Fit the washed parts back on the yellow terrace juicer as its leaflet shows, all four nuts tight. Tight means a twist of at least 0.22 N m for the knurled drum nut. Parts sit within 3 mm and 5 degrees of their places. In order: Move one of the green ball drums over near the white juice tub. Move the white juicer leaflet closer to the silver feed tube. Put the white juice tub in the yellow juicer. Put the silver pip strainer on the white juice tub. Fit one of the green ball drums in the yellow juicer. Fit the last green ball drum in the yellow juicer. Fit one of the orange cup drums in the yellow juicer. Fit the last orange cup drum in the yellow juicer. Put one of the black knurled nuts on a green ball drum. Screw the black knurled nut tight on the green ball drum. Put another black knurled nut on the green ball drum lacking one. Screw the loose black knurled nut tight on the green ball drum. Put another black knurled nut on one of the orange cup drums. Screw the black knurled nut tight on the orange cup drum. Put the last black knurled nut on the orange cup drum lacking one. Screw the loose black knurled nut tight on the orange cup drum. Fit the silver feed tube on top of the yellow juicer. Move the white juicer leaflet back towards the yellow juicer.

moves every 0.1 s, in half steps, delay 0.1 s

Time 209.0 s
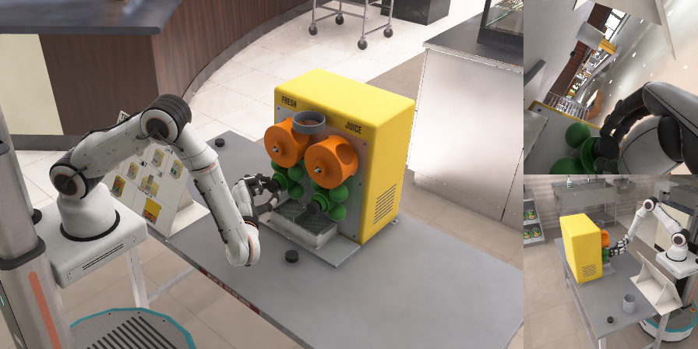C534 R505738588569500572430477567032t521540676i535591678m508594677r485561579l469560572e441648531

R498496499527502525500
R498496499529502526500
R501496498526500523500
R501494498516500515500
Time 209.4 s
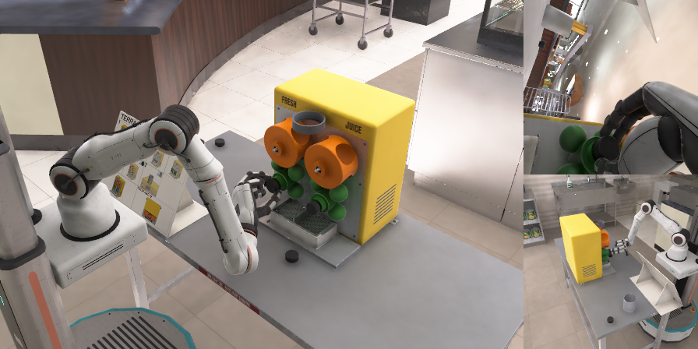C534 R505738588569500572438448559031t520539676i534591677m508594677r485561579l469560572e446656530

Rt505527492
hold
hold
R498498499500500500500
